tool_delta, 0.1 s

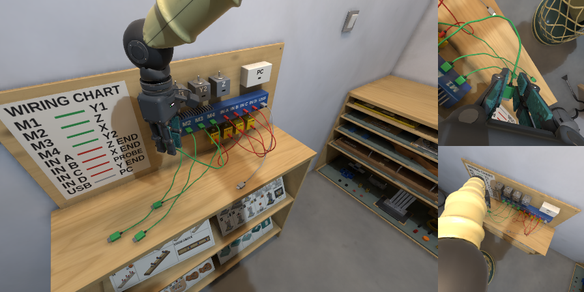R -127 323 394, 0 100 0, -33 0 -94, 19. Camera 1387, 0 64 77, 100 -1 0

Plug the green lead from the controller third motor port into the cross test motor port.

R496488489500500515481
